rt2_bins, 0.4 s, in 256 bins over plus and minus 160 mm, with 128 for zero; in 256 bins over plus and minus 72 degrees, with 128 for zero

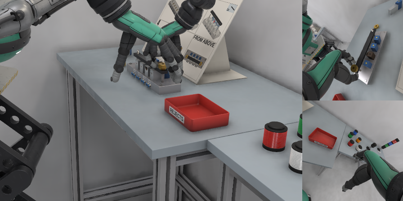R 410 -170 187, 0 0 -100, 99 17 0, 96, tips 15 -12 123, 21 106 124, 4 106 125, -13 107 122, -28 104 102. L 462 256 84, 0 -1 -100, 98 -22 0, 34, tips 15 -22 124, 23 -71 126, 6 -72 125, -10 -40 66, -22 -39 60. Camera 410 -1021 466, 1 93 -36, 100 -1 2

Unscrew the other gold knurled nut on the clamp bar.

0 128 128 128 128 128 128 0 128 128 128 128 128 128 128 128 128 128 128 128 128 128 128 128 128 128 128 128 120 167 128 127 128 128 130 128 128 130 128 128 128 128 128 128 128
